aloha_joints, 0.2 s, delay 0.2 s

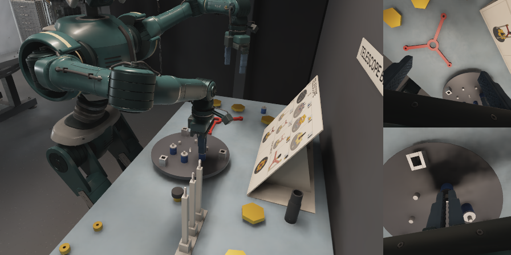R joints 95 20 -110 102 -90 72 -99, 415 -43 877, 2 -1 -100, 1 -100 1, 7. L joints 124 56 -113 103 -70 92 -96, 439 281 1068, 0 0 -100, 65 -76 0, 110. Torso joints 384. Base. Camera 622 -753 1382, -28 82 -50, 94 33 1
[2.167, 0.977, -1.967, 1.802, -1.228, 1.604, -1.673, 1.00, 1.664, 0.350, -1.917, 1.782, -1.569, 1.257, -1.731, 0.06, 0.384, 0.000, 0.000, 0.000]

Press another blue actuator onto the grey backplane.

[2.163, 0.971, -1.968, 1.792, -1.227, 1.604, -1.679, 1.00, 1.635, 0.338, -1.935, 1.760, -1.596, 1.238, -1.732, 0.00, 0.384, 0.000, 0.000, 0.000]
